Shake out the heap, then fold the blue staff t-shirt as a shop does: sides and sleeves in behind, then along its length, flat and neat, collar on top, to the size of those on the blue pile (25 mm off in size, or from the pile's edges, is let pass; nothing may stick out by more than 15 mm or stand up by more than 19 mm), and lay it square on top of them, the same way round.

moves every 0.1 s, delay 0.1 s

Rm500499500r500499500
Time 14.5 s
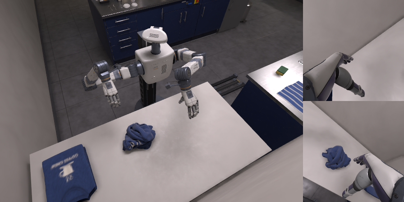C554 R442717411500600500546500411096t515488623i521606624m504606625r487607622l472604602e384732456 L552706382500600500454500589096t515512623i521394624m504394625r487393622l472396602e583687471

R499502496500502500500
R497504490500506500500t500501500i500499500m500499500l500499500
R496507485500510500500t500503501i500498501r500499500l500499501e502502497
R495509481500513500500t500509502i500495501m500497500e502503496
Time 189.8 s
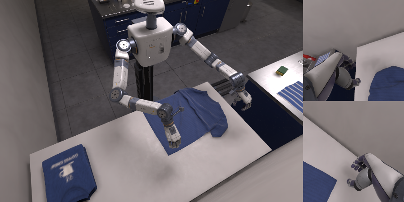C554 R536739347500600500546500411038t515521624i521574625m504573625r488574622l472576609e451706405 L654738409501600499421501561040t515481625i521426625m504425625r487425622l472423609e620714502

R500519500e501520500 L499519500e500519499
R500519500e501519500 L500518500e500519499
R500520500e500519500 L500519500e500519500
R500519500e500519499 L500519500e501519500
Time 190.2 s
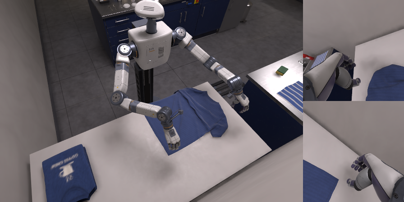C554 R536747347500600500546500411038t515521624i521574625m504573625r488574622l472576609e451714405 L654746408501600499421501561040t515481625i521426625m504425625r487425622l472423609e620722502

R500520500e500521499 L500521500e501521500
R500522500e500523500 L500522500e500523499
R500522500e501522500 L500522500e500522499
R500522500e501521500 L500522500e500521500
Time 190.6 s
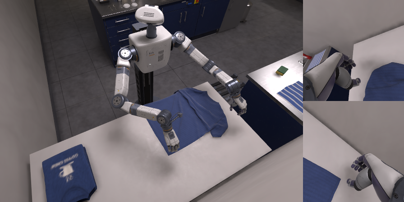C554 R536755347500600500546500411038t515521624i521574625m504573625r488574622l472576609e451722405 L654754408500600500421501561040t515481625i521426625m504425625r487425622l472423609e620731502

R500521500e500520500 L500521500e500520500
R500519500e500520500 L500519500e500520499
R500520500e500521500 L500520500e500521499
R500522500e500522500 L500522500e500522500
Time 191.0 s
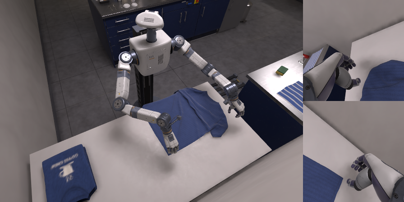C554 R536763347500600500546499411038t515521624i521574625m504573625r488574622l472576609e451730405 L654763408501600499421501561040t515481625i521426625m504425625r487425622l472423609e620739502

R500523500e500522500 L500522500e500521500
R500521500e500521500 L500521500e500520500
R500520500e500520500 L500520500e500520500
R500519500e500519499 L500520500e500520499
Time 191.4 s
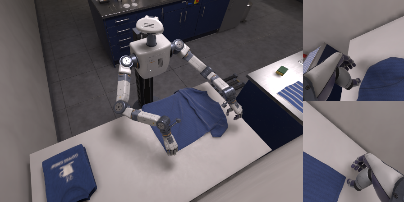C554 R535772347500600500546500411038t515521624i521574625m504573625r488574622l472576609e451739405 L654771408500600499421501561040t515481625i521426625m504425625r487425622l472423609e620748502

R500518500e500519499 L500518500e501520499
R500515500e501519499 L500515500e501519498
R500511500e501515499 L500511500e501514499
R500506500 L500506500e500508499
